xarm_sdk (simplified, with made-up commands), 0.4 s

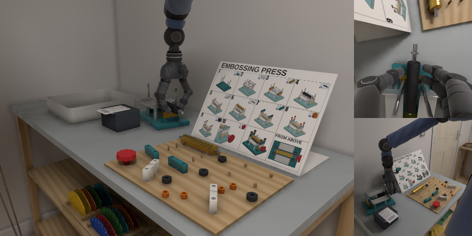R 781 -79 91, -1 -1 -100, -99 15 1, 42, tips 0 -33 176, 15 32 178, -15 32 178. Base. Camera 107 -975 389, 58 76 -29, 79 -61 0
arm.set_servo_cartesian([781.5, -79.4, 90.8, 179.6, -0.4, -98.7])
arm.set_gripper_position(236)
arm.move_thumb(0.0, -33.0, 176.3)
arm.move_index(15.2, 31.6, 177.7)
arm.move_middle(-15.2, 32.1, 178.0)
base.move(0.0, 0.0, 0.0)

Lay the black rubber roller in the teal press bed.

arm.set_servo_cartesian([779.2, -99.9, 89.0, 182.4, 6.1, -88.7])
arm.set_gripper_position(240)
arm.move_thumb(0.0, -33.4, 176.2)
arm.move_index(15.2, 32.2, 177.7)
arm.move_middle(-15.2, 32.2, 178.0)
base.move(0.0, -0.1, 0.0)
